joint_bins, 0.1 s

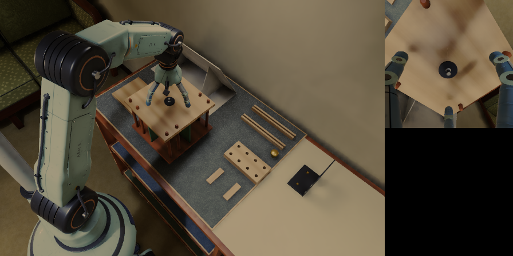R joints -17 20 99 2 58 -90, 462 148 1090, -3 4 -100, -27 96 4, 142, tips 0 -82 147, 70 41 147, -71 41 147. Torso joints 322. Base. Camera 62 -398 1876, 38 40 -83, 73 -69 0

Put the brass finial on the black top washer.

128 127 127 128 130 128 255 128 133 128 123 125 128 132 126 128 128 128 128 128
